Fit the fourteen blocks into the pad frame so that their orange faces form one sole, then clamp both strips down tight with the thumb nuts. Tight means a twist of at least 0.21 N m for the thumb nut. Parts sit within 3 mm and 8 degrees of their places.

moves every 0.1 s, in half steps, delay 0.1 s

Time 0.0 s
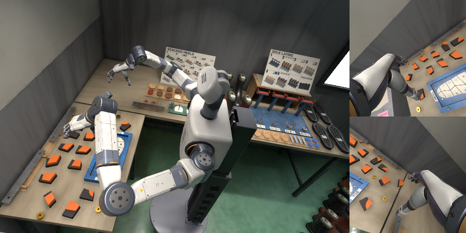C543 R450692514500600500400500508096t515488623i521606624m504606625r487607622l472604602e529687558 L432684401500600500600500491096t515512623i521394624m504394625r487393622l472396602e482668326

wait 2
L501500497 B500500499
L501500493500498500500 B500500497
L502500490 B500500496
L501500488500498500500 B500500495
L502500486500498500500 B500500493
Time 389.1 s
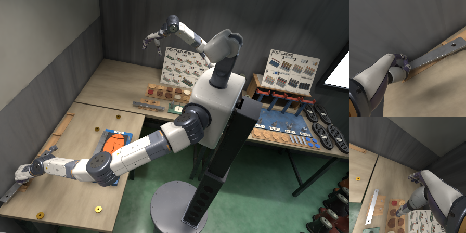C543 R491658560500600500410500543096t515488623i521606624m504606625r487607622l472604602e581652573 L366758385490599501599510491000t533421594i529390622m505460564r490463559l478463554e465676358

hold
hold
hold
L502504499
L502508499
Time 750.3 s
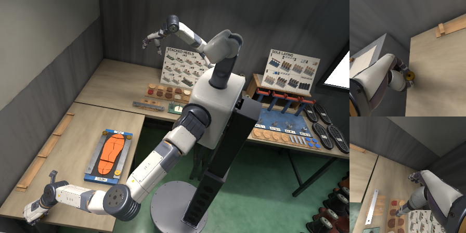C543 R491658560500600500410500543096t515488623i521606624m504606625r487607622l472604602e581652573 L393762345500600500593500536014t515475624i515435626m506456569r490459561l479461555e486677328

hold
Lt501493498i501507498m500500497r500499497l500499498
Lt501495499i501504499r500499499
Lm500500499l500499500
L500496500t500495499m500500502r500499501l500500501
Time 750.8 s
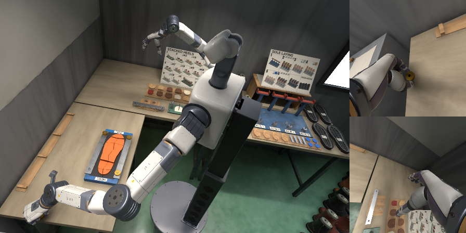C543 R491658560500600500410500543096t515488623i521606624m504606625r487607622l472604602e581652573 L393762345500600500593500536015t515475624i515435625m506456565r490459558l479460552e486677328

L501490502r500500501l500500502
L500480500
L500470500
L499456498
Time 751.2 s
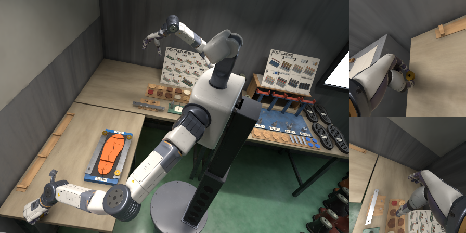C543 R491658560500600500410500543096t515488623i521606624m504606625r487607622l472604602e581652573 L393760345500600500593500536015t515475624i515434626m506456567r490459559l478459554e487675327

L501448502t501494499i501506499r500500501
L508446512i501507498r499500500l500500499
L516448528t501492499i501508498m500500499r500499499
L527464545t501491498i501509498m500500498r500499498l500499498
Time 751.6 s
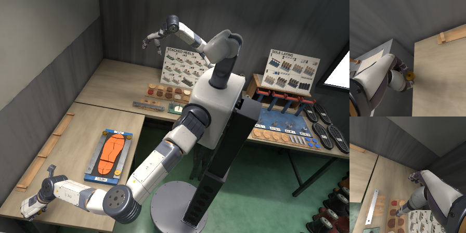C543 R491658560500600500410500543096t515488623i521606624m504606625r487607622l472604602e581652573 L394749347499600500593501536015t515475624i516435625m506456567r490459559l478459554e488669323

L535482561t501490498i501509498m500500497r500499498
L542496569t501490497i501510497m500499498r500499498l500499498
L540498570m500499498
L542500569t501492498i501509498
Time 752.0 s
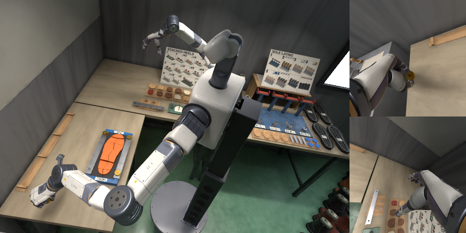C543 R491658560500600500410500543096t515488623i521606624m504606625r487607622l472604602e581652573 L401746359499600500593501536014t515474624i516435625m506455564r490457557l478458552e489669322

L540500565t500495499i500505499l501500500
L542500564i500504499m500501502r500501501l501501501e496510509
L543500568t500496500m500501503r500501502l501501502
L544500570t501494499i501506498m500501503
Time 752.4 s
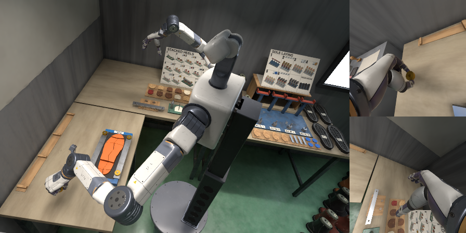C543 R491658560500600500410500543096t515488623i521606624m504606625r487607622l472604602e581652573 L409746371499600500593501536015t515475624i515434626m507455563r490457557l478458552e488671323

L544502570t501493499i501507499
L543502568t501492498i501508498m500499500
L543502568t500491498i501509498m500499499r500499499l500500499
L544502565t501490498i502510497m500499498r499499498l500499498
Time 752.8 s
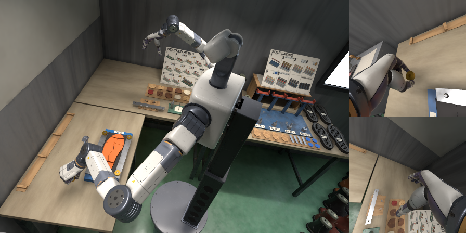C543 R491659560500600500410500543096t515488623i521606624m504606625r487607622l472604602e581652573 L419746387499600500593501536014t515474624i515435625m507456565r490458559l479459553e487678329

L541500562
L538502557t500492498i501508498m500500498r500500498e491526527
L531502547t500495499i500505499m500500499r500500499
L523504536t500496499i500504499m500501502r500501501l500501501
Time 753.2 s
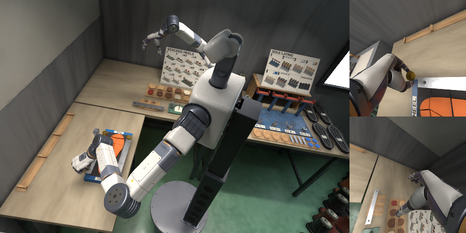C543 R491658560500600500410500543096t515488623i521606624m504606625r487607622l472604602e581652573 L427746399499600500593501536014t515474624i515435625m507455563r490457556l478458551e485684334

L515508526m500501503r500501503l501501502
L508510516m500500503l501501503
L503510505m500500502r500500502
hold
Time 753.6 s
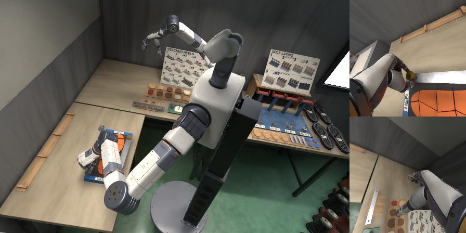C543 R491658560500600500410500543096t515488623i521606624m504606625r487607622l472604602e581652573 L430748404499600500593501536015t515475624i515435625m507456566r490458559l479460554e485687337

hold
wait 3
L501500502
hold
L501502502
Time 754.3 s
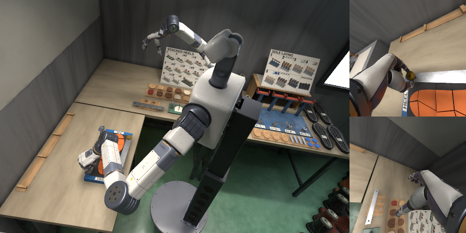C543 R491658560500600500410500543096t515488623i521606624m504606625r487607622l472604602e581652573 L430748404500600500593500536014t515475624i515435625m507456567r490458560l479460554e485687337

L499502503
hold
hold
L500500500
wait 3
L500502500
hold
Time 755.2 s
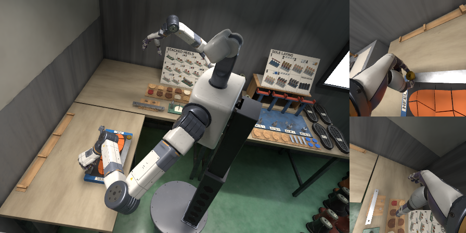C543 R491658560500600500410500543096t515488623i521606624m504606625r487607622l472604602e581652573 L430749404500600500593500536014t515475624i515435625m507456567r490458560l479460554e485688337

L502504499
L502504499
L500504500
L500504500
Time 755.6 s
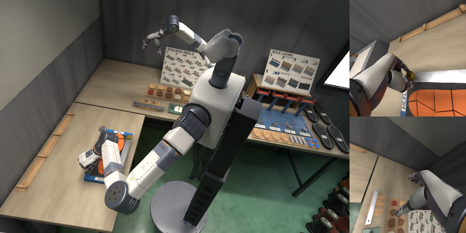C543 R491658560500600500410500543096t515488623i521606624m504606625r487607622l472604602e581652573 L430749404500600500593500536014t515475624i515435625m507456567r490458560l479460554e485688337

L500504500
Lt500494499i501505499
Lt500493499i501506499
Lt500492499i501507499m500499499r500500499l500500499
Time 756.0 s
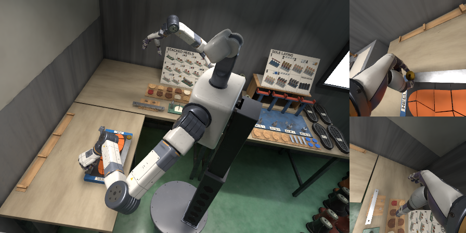C543 R491658560500600500410500543096t515488623i521606624m504606625r487607622l472604602e581652573 L430750405499600500593501536014t515475624i515435625m507456567r490458560l479460554e485688337

L501504497t500494499
Lt500497499i501505499
L500500500m500500501
L498500501r500500501l500500501
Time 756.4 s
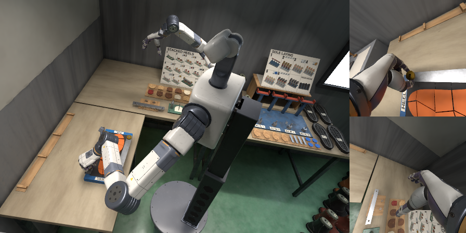C543 R491658560500600500410500543096t515488623i521606624m504606625r487607622l472604602e581652573 L430750404500600500593500536014t514474624i515434626m507455566r490458559l479460553e485688337

L500502500
L500502500
L500502500
L501502502
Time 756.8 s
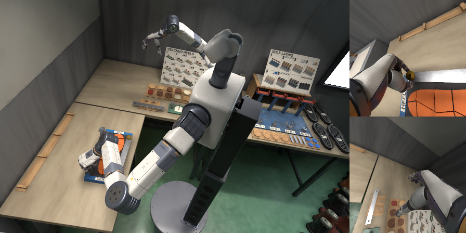C543 R491658560500600500410500543096t515488623i521606624m504606625r487607622l472604602e581652573 L430751404500600500593500536014t514474624i516435626m507456567r490458560l478460554e485688337

L501502502
L500502500
L500502500
hold
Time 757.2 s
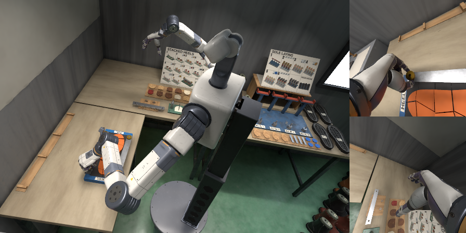C543 R491658560500600500410500543096t515488623i521606624m504606625r487607622l472604602e581652573 L430751404500600500593500536014t514474624i516434626m507456567r490458560l478460554e486688337

Lt502496500i500505499m500501501
L501502502
hold
hold
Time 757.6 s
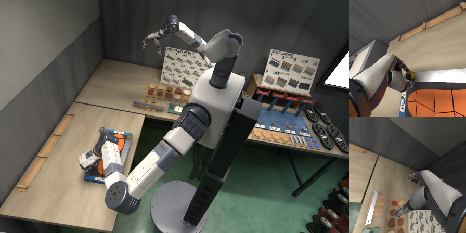C543 R491658560500600500410500543096t515488623i521606624m504606625r487607622l472604602e581652573 L430751404500600500593500536014t515474624i515434626m507457567r490458560l478460554e486689338

hold
Lt500498499i500503499
Lt500501500i500501500
Lt500502500i500498500
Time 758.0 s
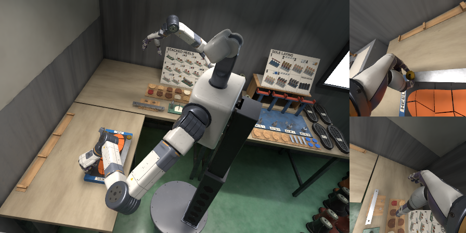C543 R491658560500600500410500543096t515488623i521606624m504606625r487607622l472604602e581652573 L430751404500600500593500536014t515475624i515434626m507457568r490458560l478460554e486689338

Lt500504500i500496500
Lt500506500i500493500m500500502r500501502l500500501
Lt500503500i500495500m500501503r500502503l500500502
Li500498500m499500505r500502503
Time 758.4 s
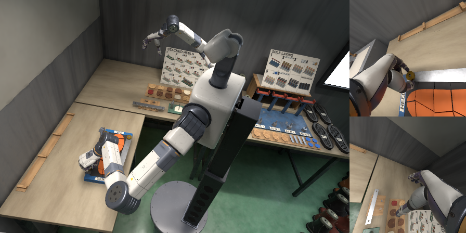C543 R491658560500600500410500543096t515488623i521606624m504606625r487607622l472604602e581652573 L430751404500600500593500536023t514480624i515427626m507457569r490459562l478460555e486689338

Lr500500502l500500502
Lr500500502
L497502499m500499502r500500503l501501503
L498504501t500499500r500500502
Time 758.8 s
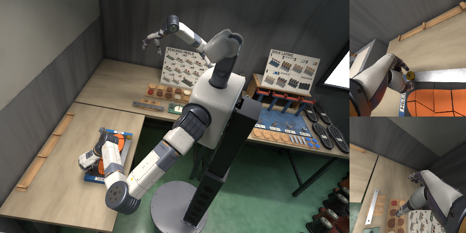C543 R491658560500600500410500543096t515488623i521606624m504606625r487607622l472604602e581652573 L430752404500600500593500536023t514480624i515427626m506457573r490460565l478460558e486689338

L499504503m500500501
L499504503
L499506503
hold
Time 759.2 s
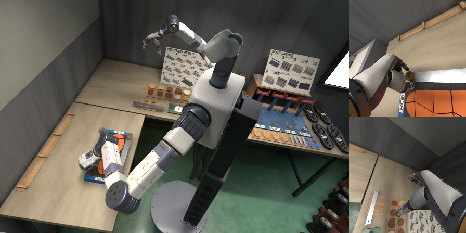C543 R491658560500600500410500543096t515488623i521606624m504606625r487607622l472604602e581652573 L429752405500600500593500536022t515479624i515427626m506457574r490460566l479461559e486689338

hold
L500502500
hold
hold
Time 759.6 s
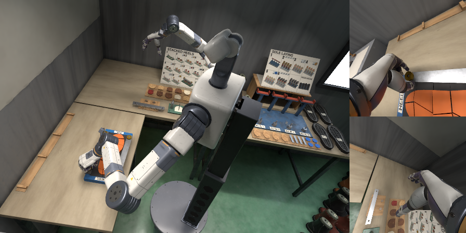C543 R491658560500600500410500543096t515488623i521606624m504606625r487607622l472604602e581652573 L430753405500600500593500536022t515479624i515427626m506457574r490460566l479461559e486690338

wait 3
Lt500495500i500507499
hold
Lt500495500i500506500
Lt500496500i500504500
Lt500498499i500502499
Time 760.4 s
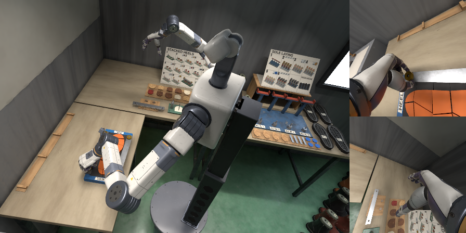C543 R491658560500600500410500543096t515488623i521606624m504606625r487607622l472604602e581652573 L430753405500600500593500536014t515474624i515433625m506457574r490460566l479461559e486690338

Lt501494498i501506498m500500498r500500498l500500499
Lt501491498i501509498m500500497r500500497l500500497
Lm500500497r500500497
Lt500491498i501509498m500500497r500500497l501500497
Lt500490498m500500497r500500497
Lm500500497r500500497l501499498
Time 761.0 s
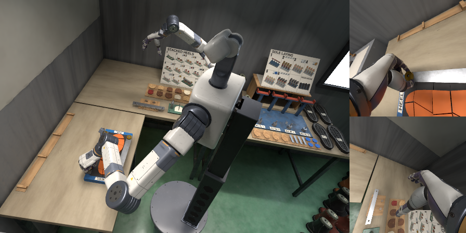C543 R491658560500600500410500543096t515488623i521606624m504606625r487607622l472604602e581652573 L430753405500600500593500536013t515473624i515434625m506457570r490460562l479461556e486690338

Lm500500497r500500497l500500498
hold
Lm500500497r500499497l500500498
hold
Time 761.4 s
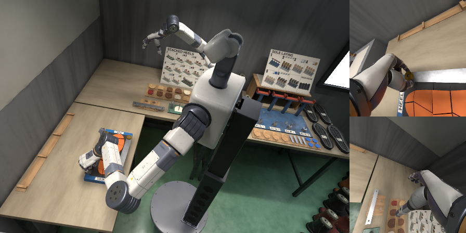C543 R491658560500600500410500543096t515488623i521606624m504606625r487607622l472604602e581652573 L430753405500600500593500536013t515473624i515434625m506457566r490460558l479460553e486690338

hold
Lm500499498r500499499l500499499
hold
hold
Lr499499499l500499499
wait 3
Lt501495499i501505499m500500501r500500501l500500501
Lt500504500i500496500m500500502r500501502l500501502
Lt500505500i500495500m500500503r500501503
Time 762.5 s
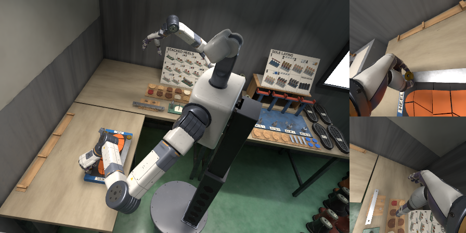C543 R491658560500600500410500543096t515488623i521606624m504606625r487607622l472604602e581652573 L430753405500600500593500536015t515474624i515433625m506456564r490458557l478459552e486690338

Lm500500503l501501502
Lr500500502
Lm500500502l501500501
Lt500499500i500502500r500500502l500500501
Lt500494499i500506499l500500501
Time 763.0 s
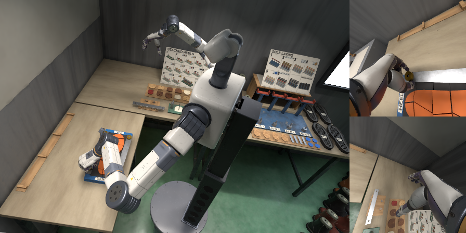C543 R491658560500600500410500543096t515488623i521606624m504606625r487607622l472604602e581652573 L430753405500600500593500536021t515478624i515429625m506456567r490459560l479459554e486690338

Lt501488498i501511498m500500501
Lt501486498i502514498
Lt498488498i502513498m500500501l500500501
Li503512497m500500501r500500501
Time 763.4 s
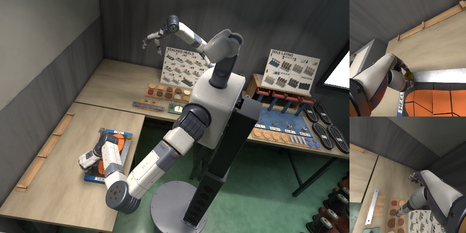C543 R491658560500600500410500543096t515488623i521606624m504606625r487607622l472604602e581652573 L430753405500600500593500536013t515473624i515434625m506456568r490459561l478460555e486689338

Lt496488497i503512496
Lt496487497i504513496m500500501
Lt496486498i504513497l501500500
Lt497485498i504513497
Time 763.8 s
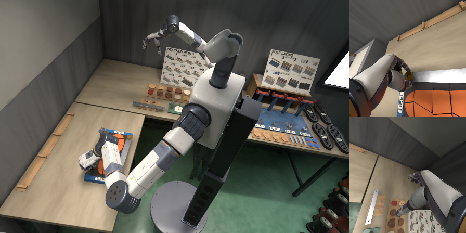C543 R491659560500600500410500543096t515488623i521606624m504606625r487607622l472604602e581652573 L429753405500600500593500536011t508472624i521436625m506456569r490459562l478460556e486690339

Lt498484498i503513497
Lt500484498i502514497
Lt502485498
Lt497498500i504501500
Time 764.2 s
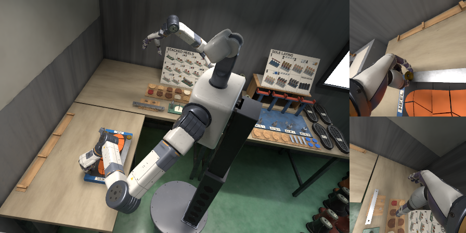C543 R491658560500600500410500543096t515488623i521606624m504606625r487607622l472604602e581652573 L430753405500600500593500536004t501467624i528441625m506456569r490459562l479460556e486690339

Lt496501500i505497500
Lt496502500i504496500
Lt501504500i499494500
Lt509507500i492492500
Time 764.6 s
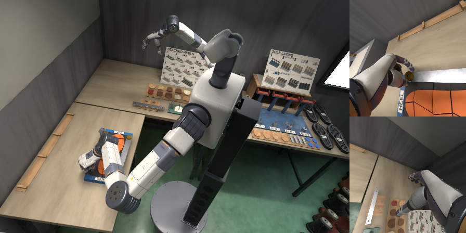C543 R491658560500600500410500543096t515488623i521606624m504606625r487607622l472604602e581652573 L429753405500600500593500536007t497469624i533438625m506456569r490459562l479460556e486690338

Lt514508500i486492500
Lt514506500i486495500
Lt509500499i491501499
Lt505492498i497509498
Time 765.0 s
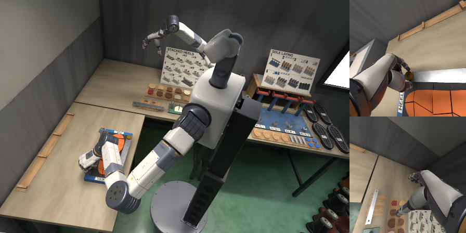C543 R491658560500600500410500543096t515488623i521606624m504606625r487607622l472604602e581652573 L430753405500600500593500536018t514476625i516430625m506456569r490459562l479460556e486690338

Lt502487497i500514497
Lt499487498i502513498
Lt498488498
Lt497488497i503511497
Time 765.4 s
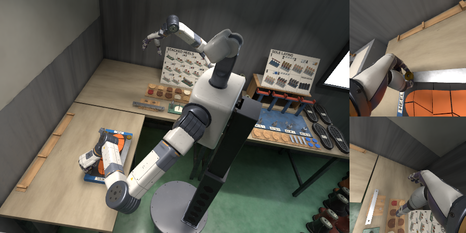C543 R491658560500600500410500543096t515488623i521606624m504606625r487607622l472604602e581652573 L430753405500600500593500536012t514473624i516435625m506456569r490459562l479460556e486690338

Lt497487497i504512497
Lt497487497i505512496
Lt497485498i505513497
Lt498484498
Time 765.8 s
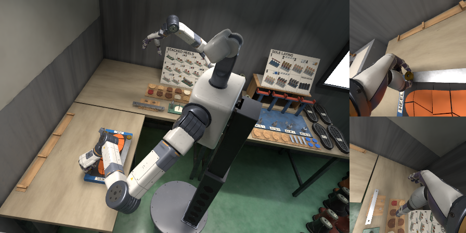C543 R491658560500600500410500543096t515488623i521606624m504606625r487607622l472604602e581652573 L430753405500600500593500536010t507471624i523437625m506456569r490459562l479460556e486690338

Lt499484498i502513497
Lt501484498i500513497
Lt497497500i504502500
Lt496500500i504499500
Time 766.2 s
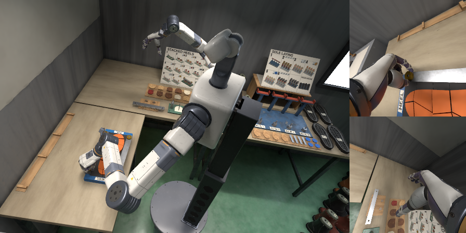C543 R491658560500600500410500543096t515488623i521606624m504606625r487607622l472604602e581652573 L430753405500600500593500536004t500468625i529441625m506456569r490459562l479460556e486690338

Lt496501500i505497500
Lt499503500i502495500
Lt506506500i495493500
Lt513508500i488492500
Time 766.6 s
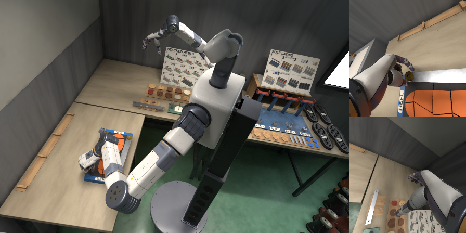C543 R491658560500600500410500543096t515488623i521606624m504606625r487607622l472604602e581652573 L429753405500600500593500536010t499471625i531435625m506456569r490459562l479460556e486690338

Lt515507500i485494500
Lt511502499i489498499
Lt506495499i495505499
Lt503489498i500512498
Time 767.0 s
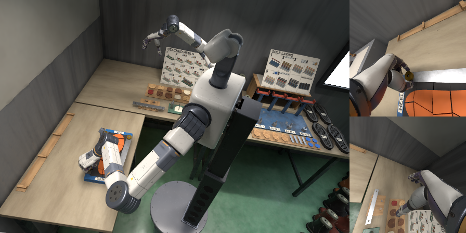C543 R491658560500600500410500543096t515488623i521606624m504606625r487607622l472604602e581652573 L430753405500600500593500536016t514475624i516431625m506456569r490459562l479460556e486690338

Lt502487498i501514498
Lt498488497
L500500500i502511497
Lt497488497i504511497
Lt497487497i505512496
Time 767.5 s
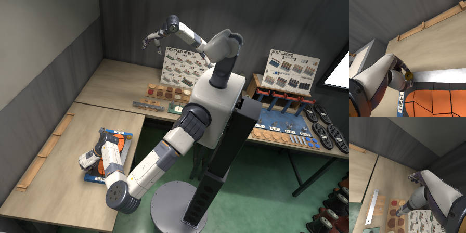C543 R491658560500600500410500543096t515488623i521606624m504606625r487607622l472604602e581652573 L430753405500600500593500536012t513473624i516435625m506456569r490459562l479460556e486690338

Lt496486498i505512497
Lt497485498i504513497
Lt498484498i502513497
Lt500484498i501513497
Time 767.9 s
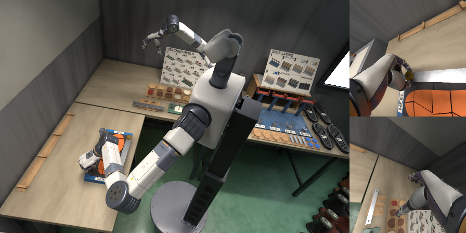C543 R491658560500600500410500543096t515488623i521606624m504606625r487607622l472604602e581652573 L430753405500600500593500536008t505470625i525438625m506456569r490459562l479460556e486690338

Lt502484498i499513497
Lt496498500i503500500
Lt495501500i504497500
Lt497502500i504496500
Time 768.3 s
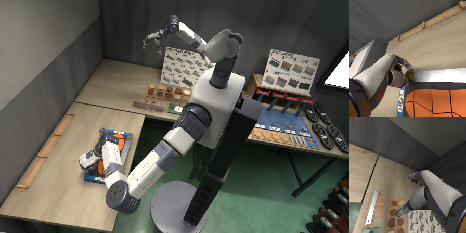C543 R491658560500600500410500543096t515488623i521606624m504606625r487607622l472604602e581652573 L430753405500600500593500536004t500467625i529441625m506456569r490459562l479460556e486690338

Lt503505500i499494500
Lt510508500i491492500
Lt515508500i485492500
Lt514504499i487496500
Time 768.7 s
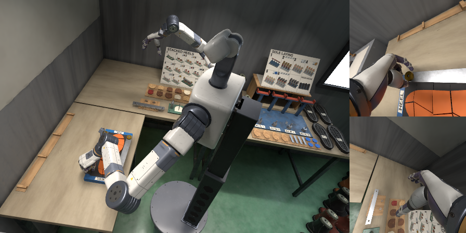C543 R491658560500600500410500543096t515488623i521606624m504606625r487607622l472604602e581652573 L430753405500600500593500536015t504474625i526432626m506456569r490459562l479460556e486690338

Lt508498499i492503499
Lt504491498i498510498
Lt502487497i501514497
Lt499487497i502512497
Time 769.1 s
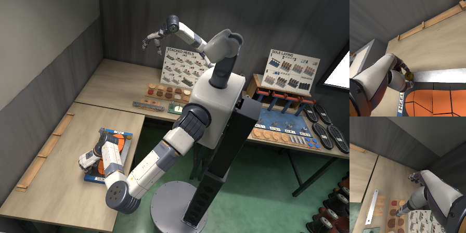C543 R491658560500600500410500543096t515488623i521606624m504606625r487607622l472604602e581652573 L430753405500600500593500536014t515474624i515434625m506456569r490459562l479460556e486690338

Lt498488498
Lt497488497i503512497
Lt497487497i504512497
Lt496486497i505513497
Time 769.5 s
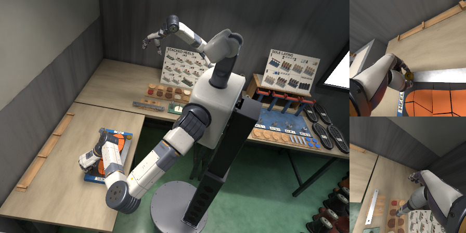C543 R491658560500600500410500543096t515488623i521606624m504606625r487607622l472604602e581652573 L430753405500600500593500536012t512473624i517435625m506456569r490459562l479460556e486690338

Lt496485498i504513497
Lt497484498i503514497
Lt499483498i502514497
hold
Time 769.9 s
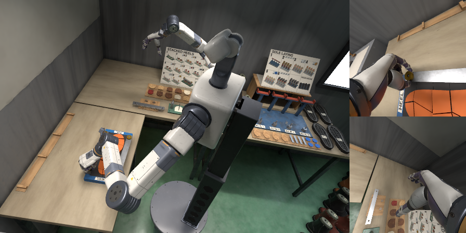C543 R491658560500600500410500543096t515488623i521606624m504606625r487607622l472604602e581652573 L430753405500600500593500536007t502469624i527439625m506456569r490459562l479460556e486690338

Lt497497500i503502500
Lt496500500i504498500
Lt496501500i505497500
Lt500503500i501495500
